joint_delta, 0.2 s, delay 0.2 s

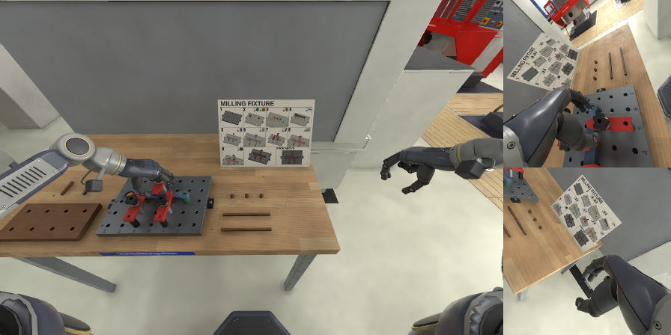R joints 76 61 -43 98 75 -101 -21, 433 -397 1093, 0 0 -100, 90 44 0, 41, tips 15 19 124, 24 74 125, 7 75 126, -10 40 66, -21 39 60. L joints 73 86 -93 86 117 -64 -57, 479 306 996, 0 0 -100, -47 88 0, 51, tips 15 -14 124, 23 -80 125, 6 -80 125, -10 -41 66, -22 -39 60. Torso joints 617. Base. Head 0 46. Camera 114 0 1480, 70 0 -72, 0 -100 0

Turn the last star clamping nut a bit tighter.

R500499499500499501499501t500500500i500500500m500500500r500500500l500500500 L526528467554434620700501t500500500i500500500m500499500r500500500l501500500 T501 B500500500
